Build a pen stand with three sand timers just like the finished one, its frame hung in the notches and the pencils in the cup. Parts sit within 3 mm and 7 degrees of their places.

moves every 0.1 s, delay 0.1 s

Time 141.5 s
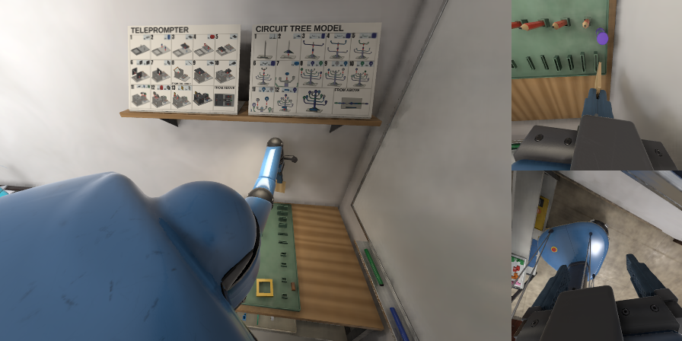C535 R571699208500600500550500413094e504656169 L535655439519598503537490592004e504618361 E560535

L480498498507517501500
L479498499507517503500
L479499500507517503500
L480499499507517504500
L479498499507517505500
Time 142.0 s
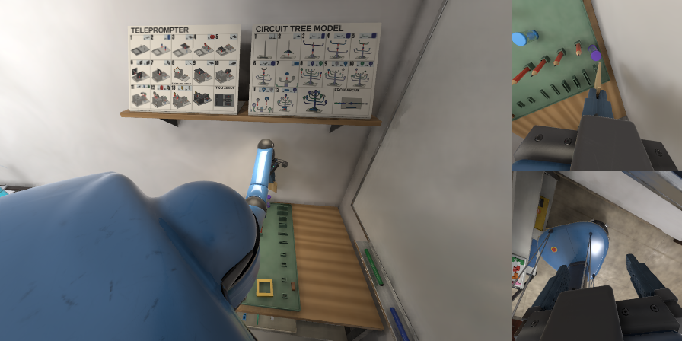C535 R571699208500600500550500413094e504656169 L523655438518598511565480573004e499625358 E560535

L479498499507516505500
L480498499507516506500
L479499499507516507500
L479498500507515507500
L479498500506515508500
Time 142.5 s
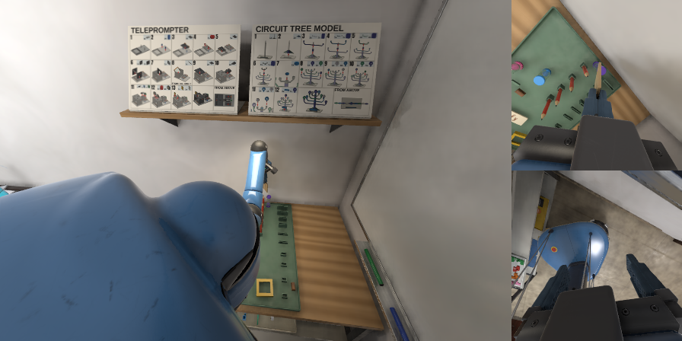C535 R571699208500600500550500413094e504656169 L512654438512597519587480546004e495631354 E560535

L479498499506515509500
L478499499505515510500
L477499499504515510500
L478498499503515511500
L478499498503514511500
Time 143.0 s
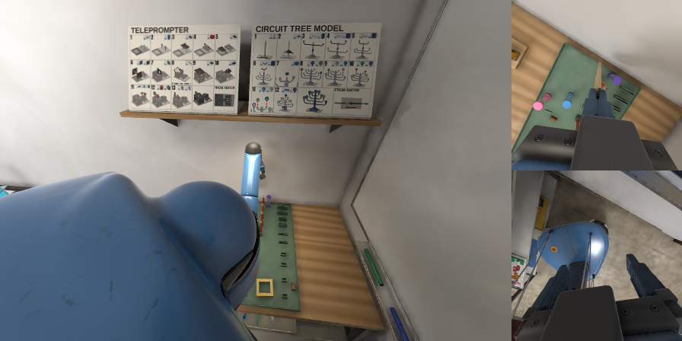C535 R571699208500600500550500413094e504656169 L500653438502596527598493517004e492635352 E560535

L477499498502514512500
L477498499501514512500
L485498499500510508500
L494499499500504503500
hold
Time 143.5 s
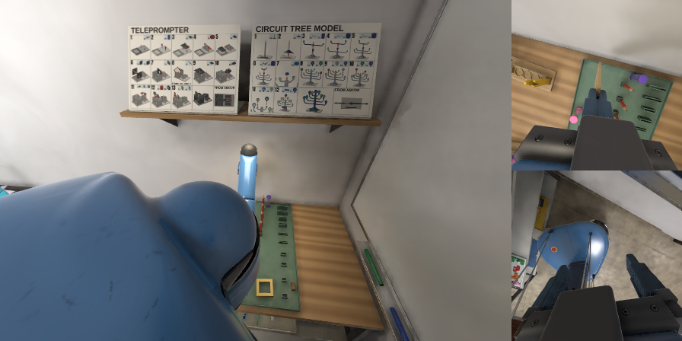C535 R571698208500600500550500413094e504656169 L490652437491595530599511494004e490636350 E560535

hold
L491499499499506505500
L482499498498512510500
L478499498497514512500
L477498498497515512500
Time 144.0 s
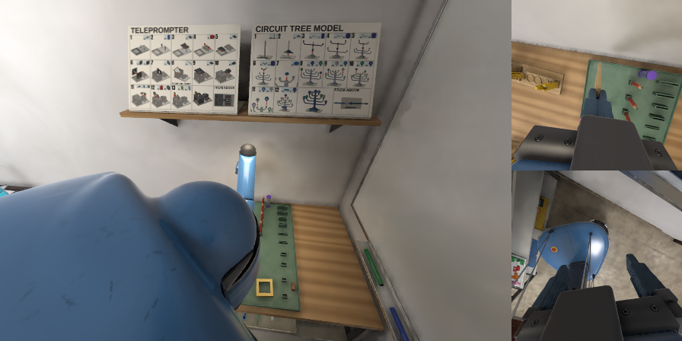C535 R571699208500600500550500413094e504656169 L485652436485594530596520483004e489637350 E560535

L478498498497515511500
L478498498496514511500
L478498498495514510500
L479498498495515510500
L479498497494515509500
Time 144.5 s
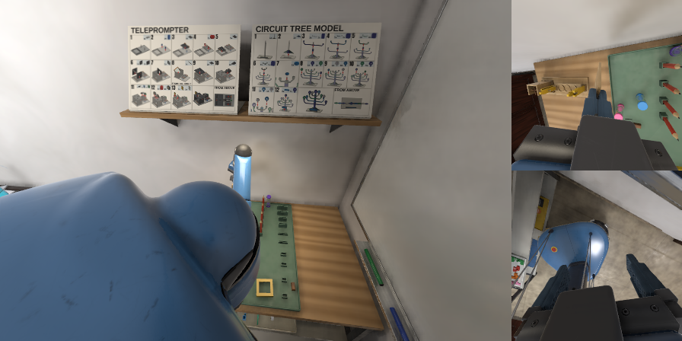C535 R571699208500600500550500413094e504656169 L472651435475592528582536455004e486637350 E560535

L479499497493515509500
L479498498493515508500
L480498498493515507500
L480498498493516507500
L479499498494516507500
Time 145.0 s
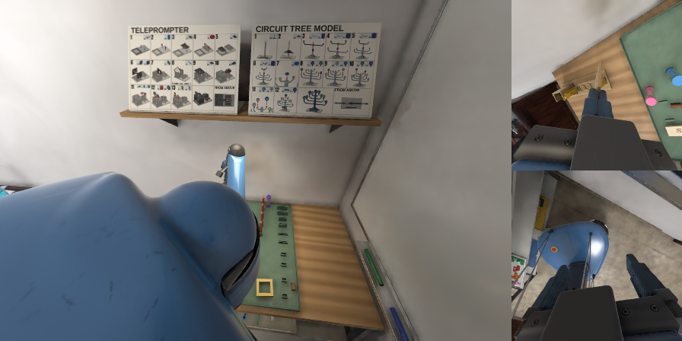C535 R571698208500600500550500413094e504656169 L460651434468591525555539427004e482636350 E560535

L479499498494516506500
L480499497493517505500
L480498498493517504500
L480498498493517504500
L480499498494517503500
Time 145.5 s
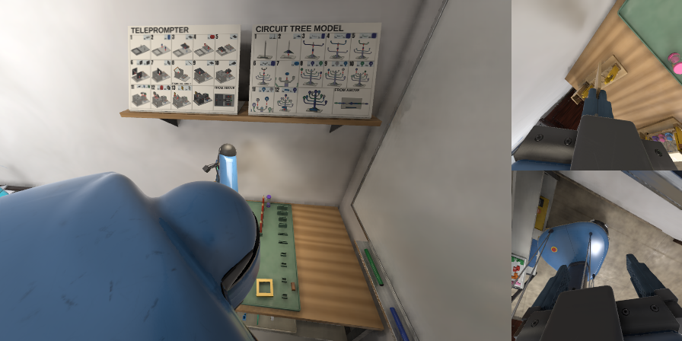C535 R571698208500600500550500413094e504656169 L449650433467591524528534410004e477636350 E560535

L480499498494517502500
L480498498494517501500
L481499498494517501500
L482502498495517500500
L483505498495516500500
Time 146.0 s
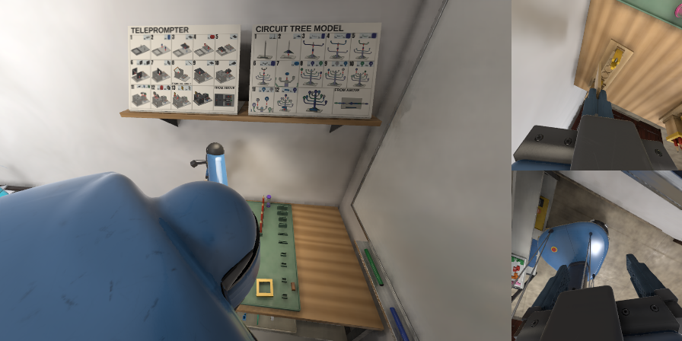C535 R571698208500600500550500413094e504656169 L439650432472593523496523403004e470634350 E560535

L486509498497512500500
L491511499498508499500
L496508499499504499500
hold
hold
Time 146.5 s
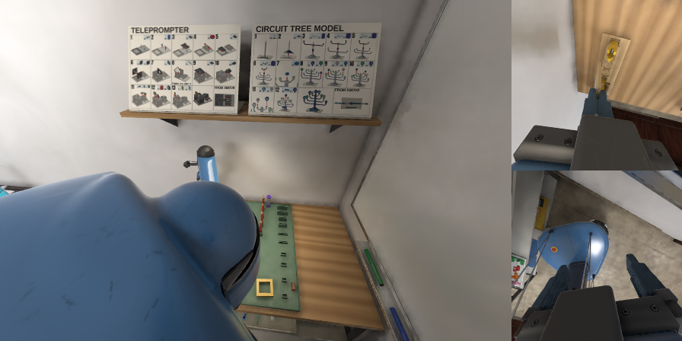C535 R571698208500600500550500413094e504656169 L434654432477595523480519404004e467634349 E560535

hold
L500500500
B496503500
B489507500
B482512500
B475517500
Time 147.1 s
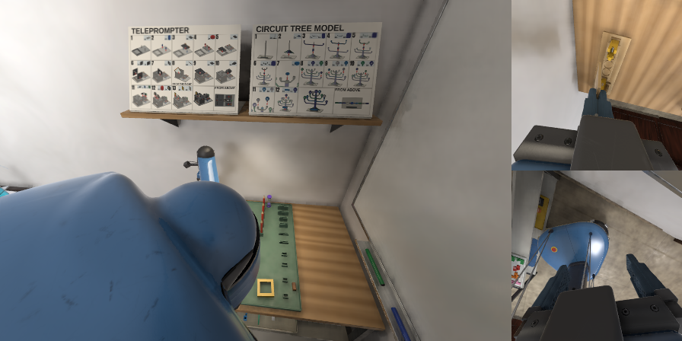C535 R570699208499600500550500413094e501656169 L433654432476594523480519404004e464634349 E560535

B470521501
B466523501
B464524500
B464524500
B466523501
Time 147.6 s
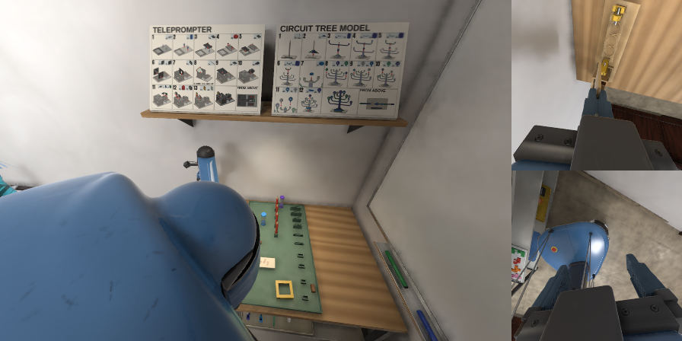C535 R571698208500600500550500413094e502656169 L434654432477595523480519404004e465634349 E560535

R501500500 B468521501
B473518500
B479514500
B485510500
B492505500
